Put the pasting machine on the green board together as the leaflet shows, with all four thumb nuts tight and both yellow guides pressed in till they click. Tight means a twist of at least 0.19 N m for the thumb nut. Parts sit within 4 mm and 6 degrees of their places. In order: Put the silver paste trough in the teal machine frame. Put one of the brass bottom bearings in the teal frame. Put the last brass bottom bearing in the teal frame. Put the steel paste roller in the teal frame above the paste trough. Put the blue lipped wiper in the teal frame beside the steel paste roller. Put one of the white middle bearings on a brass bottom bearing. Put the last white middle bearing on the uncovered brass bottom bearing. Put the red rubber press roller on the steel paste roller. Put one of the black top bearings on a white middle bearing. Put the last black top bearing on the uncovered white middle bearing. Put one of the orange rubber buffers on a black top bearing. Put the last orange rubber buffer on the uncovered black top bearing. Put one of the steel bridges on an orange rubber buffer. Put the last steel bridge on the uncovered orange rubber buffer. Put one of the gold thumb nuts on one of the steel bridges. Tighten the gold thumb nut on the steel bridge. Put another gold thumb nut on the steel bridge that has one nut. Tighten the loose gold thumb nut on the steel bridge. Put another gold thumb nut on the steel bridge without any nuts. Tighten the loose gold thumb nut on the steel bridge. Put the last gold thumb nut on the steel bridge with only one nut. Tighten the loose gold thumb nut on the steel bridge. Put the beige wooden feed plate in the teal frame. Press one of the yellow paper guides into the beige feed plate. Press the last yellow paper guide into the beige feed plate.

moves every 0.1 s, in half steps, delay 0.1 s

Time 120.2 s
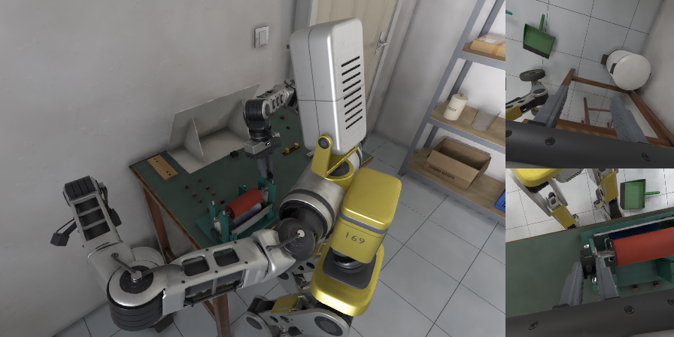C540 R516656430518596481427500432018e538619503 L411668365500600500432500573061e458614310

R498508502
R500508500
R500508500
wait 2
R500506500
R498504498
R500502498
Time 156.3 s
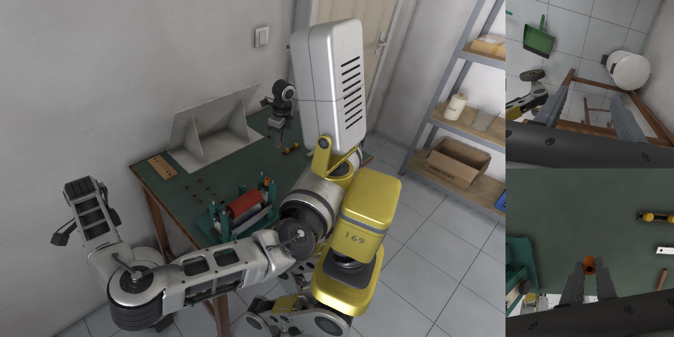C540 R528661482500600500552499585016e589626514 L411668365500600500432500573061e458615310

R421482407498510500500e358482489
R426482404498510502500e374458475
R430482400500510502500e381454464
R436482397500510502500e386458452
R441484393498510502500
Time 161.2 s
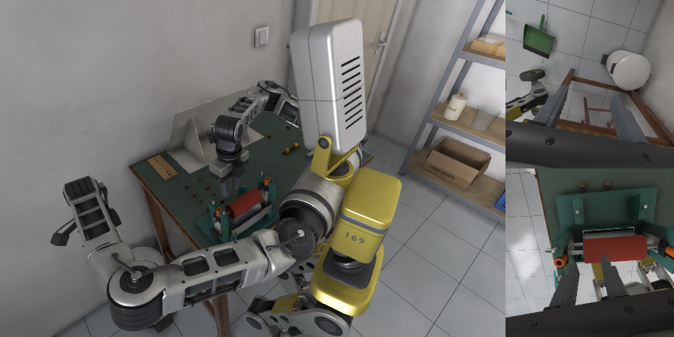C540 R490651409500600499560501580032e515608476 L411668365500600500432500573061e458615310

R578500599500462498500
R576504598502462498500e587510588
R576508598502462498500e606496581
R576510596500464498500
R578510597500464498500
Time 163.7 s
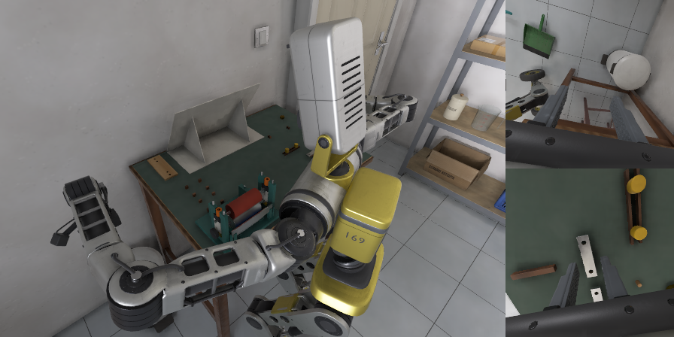C540 R571688515500600500433500574032e636623486 L411668365500600500432500573061e458614310

R502518498
R504534496500502498500
R504538496
R502530500500500500500
R500516500
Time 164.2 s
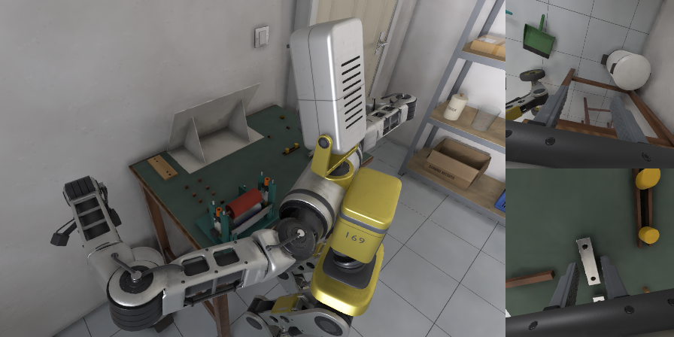C540 R572695515501600500433500575032e636623487 L411668365500600500432500573061e458614310

hold
hold
R500500500500500500468
hold
hold
hold
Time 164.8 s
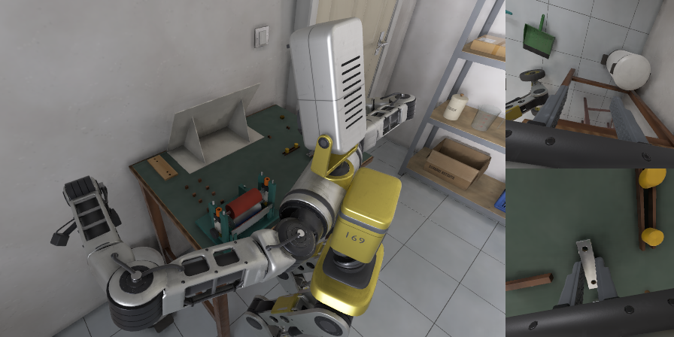C540 R572696515501600500433500574017e636623487 L411668365500600500432500573061e458614310

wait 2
R500476500
R498450498e505506492
R491422493500504500500e507508493
R481404486500510500500e500508502
R466400474500518500500
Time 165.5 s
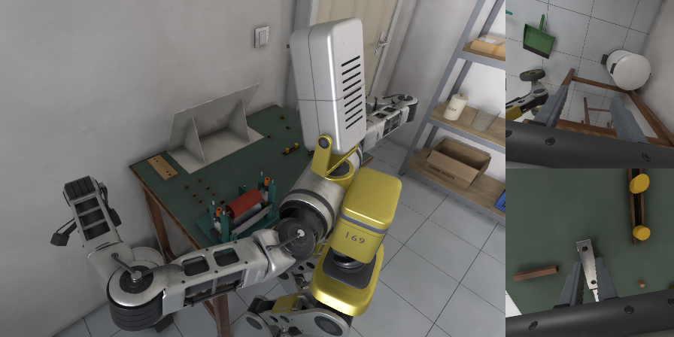C540 R571686514500600500434500575017e637624486 L411668365500600500432500573061e458615310

R450408461498526500500
R435428449498534500500
R422446440500540500500
R414464433500544500500
R413478429498546500500
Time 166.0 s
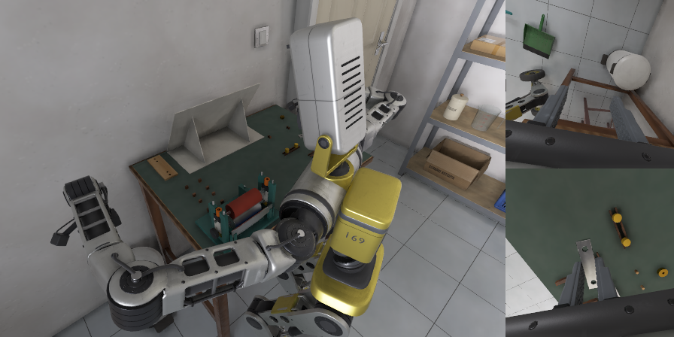C540 R557664503500600501456500590017e627625497 L411668365500600500432500573061e458615310

R415484425498548500500
R420484419498548500500
R427484412500550500500e373498543 Le500500500
R433484407500552500500
R442484401500552500500
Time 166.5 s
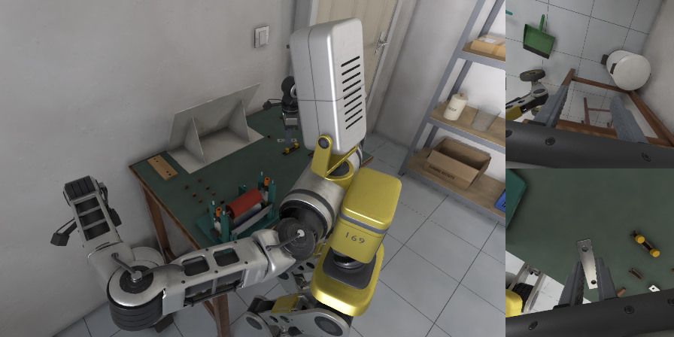C540 R535659482501600500498500600017e595626513 L411668365500600500432500573061e458615310

R450486398498550502500
R459486395498550502500
R465486392498550500500
R469486390498550500500e381450462
R471486394498548500500e392450453
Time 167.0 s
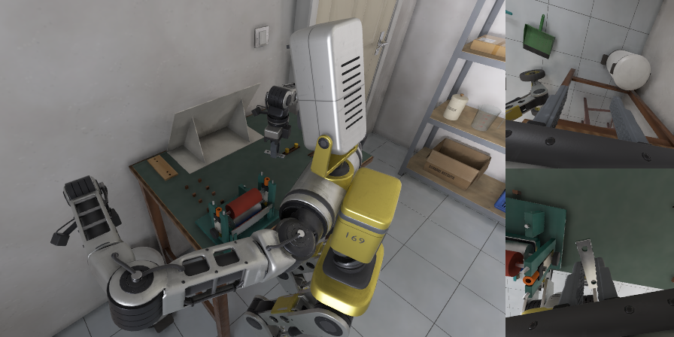C540 R523655457501600500539500592017e559620512 L411668365500600500432500573061e458615310

R475488409498540502500e411458449
R480494425498532502500
R487504448498524500500
R491514469498516500500
R495512485
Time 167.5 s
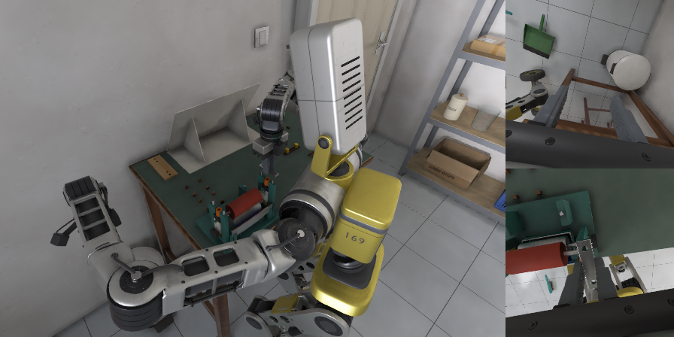C540 R517653431501600500571500571017e537610500 L411668365500600500432500573061e458615310

hold
hold
hold
R500504500
R500510500502502500500
R502510500
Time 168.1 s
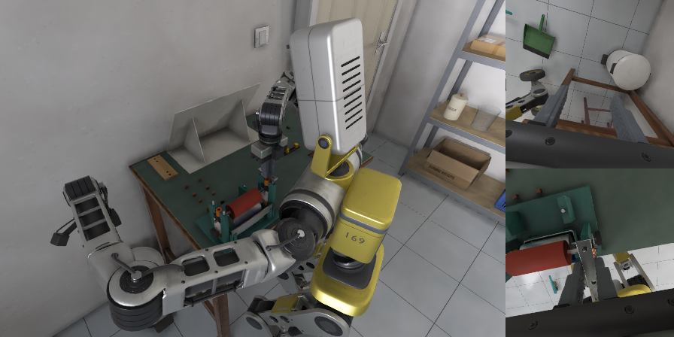C540 R516655429501600499573500568017e535610499 L411668365500600500432500573061e458615310

R502508500
R500508500
R498506500
hold
R500502500
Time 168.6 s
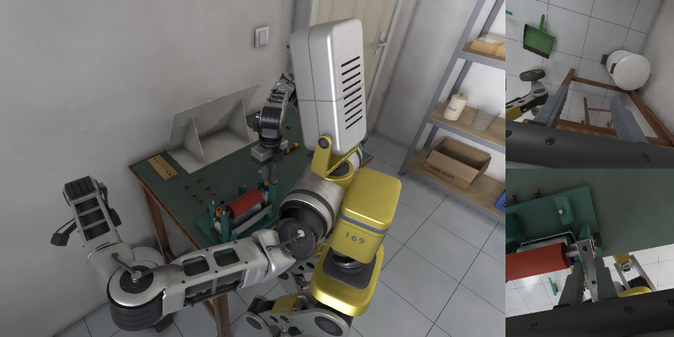C540 R516657430501600500574500568017e535611499 L411668365500600500432500573061e458615310

hold
hold
R500502500
R500508500
R500510500
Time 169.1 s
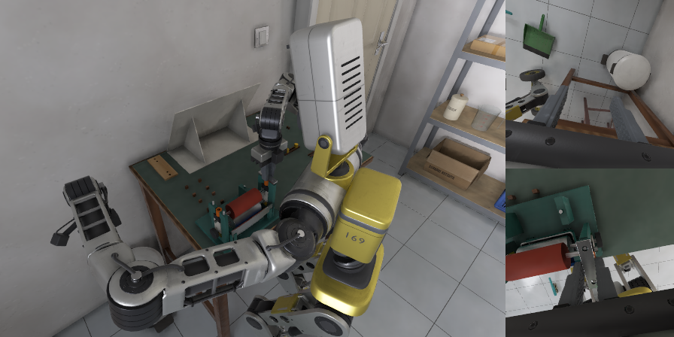C540 R516658429501600500574500568017e535611499 L411668365500600500432500573061e458615310

R500508500
R500504500
R500502500
hold
hold
R500502500500500500514
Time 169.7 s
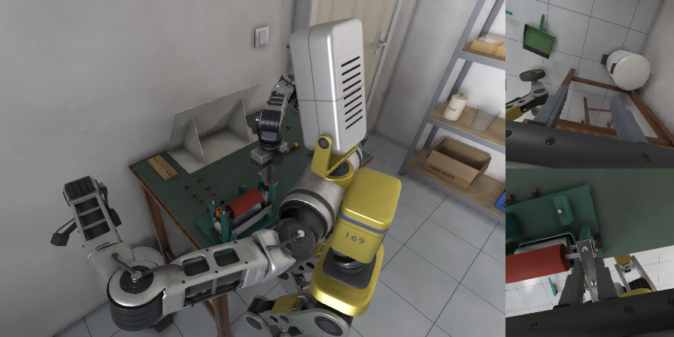C540 R516659429501600500574500568017e534612499 L411668365500600500432500573061e458615310

R500502500500500500509
hold
hold
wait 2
R502474504500498500500
R507450515500494500500
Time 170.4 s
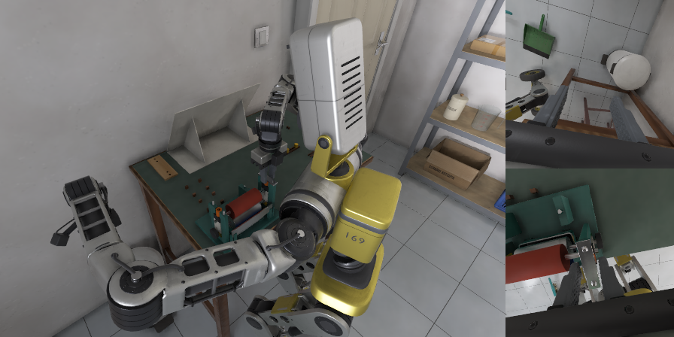C540 R516660429501600500574500568026e534612499 L411668365500600500432500573061e458615310

R519450548500482500500
R531468586500470500506
R541492609500462500500e622528563
R545510613500458500500e641530553
R545522613500458500500e647540537
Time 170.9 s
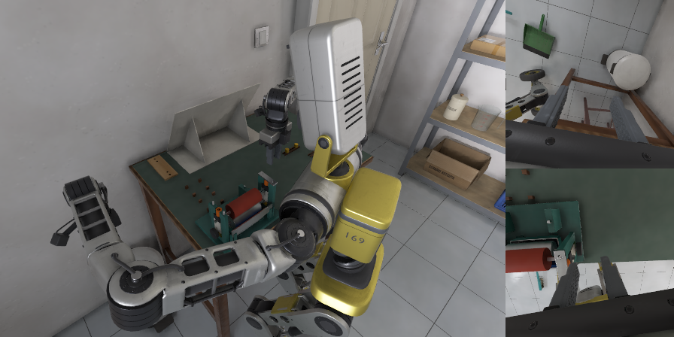C540 R522650446500600499558501581032e553613509 L411668365500600500432500573061e458615310

R545528611502458500500
R549530610502458498500
R553530608502458498500
R559532605502458500500
R566532601502458500500
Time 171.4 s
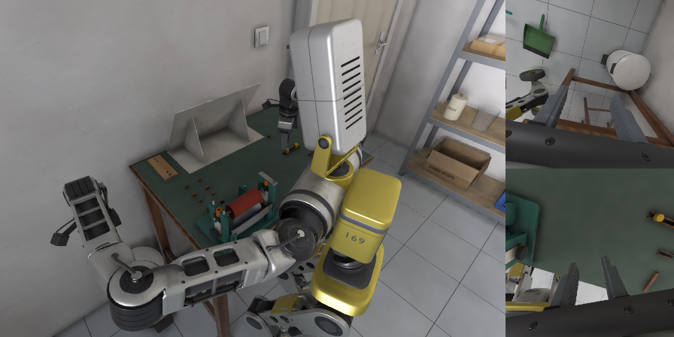C540 R535657475500600499523501597032e592624514 L411668365500600500432500573061e458615310

R572530598502458500500
R577530594502458500500
R581530589502458500500
R586532585500458500500
R590532582500458498500e567498437
